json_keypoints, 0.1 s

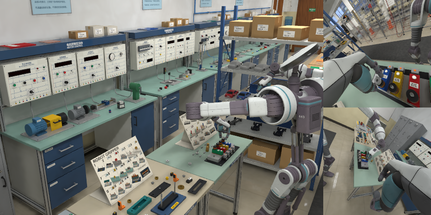R 598 -401 383, 0 0 -100, 17 99 0, 22, tips 24 29 133, 25 88 135, 9 54 92. L 555 67 112, 0 0 -100, 36 93 0, 1, tips 3 -42 153, 41 -71 155, 9 -55 88. Base. Camera -1105 1653 1169, 81 -49 -34, -52 -86 0
{"right": {"points": [597.3, -401.4, 503.4, 594.0, -421.4, 383.3, 601.1, -380.4, 383.5], "thumb": [24.5, 29.1, 132.9], "index": [25.1, 87.6, 134.6], "middle": [8.7, 54.5, 92.5]}, "left": {"points": [554.9, 66.5, 231.8, 558.4, 76.7, 111.9, 551.0, 57.4, 111.8], "thumb": [2.9, -41.6, 152.7], "index": [41.2, -70.7, 154.8], "middle": [9.1, -54.5, 87.9]}, "base": [0.0, 0.0, 0.000]}

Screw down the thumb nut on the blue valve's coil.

{"right": {"points": [597.3, -401.3, 503.7, 594.0, -421.5, 383.6, 601.2, -380.2, 383.8], "thumb": [24.5, 29.0, 132.8], "index": [25.0, 87.6, 134.5], "middle": [8.7, 53.8, 92.2]}, "left": {"points": [554.8, 66.6, 231.0, 560.2, 81.6, 111.1, 549.1, 52.6, 110.9], "thumb": [12.2, -33.5, 152.7], "index": [32.5, -78.8, 154.8], "middle": [9.1, -54.5, 88.0]}, "base": [0.1, -0.1, 0.000]}
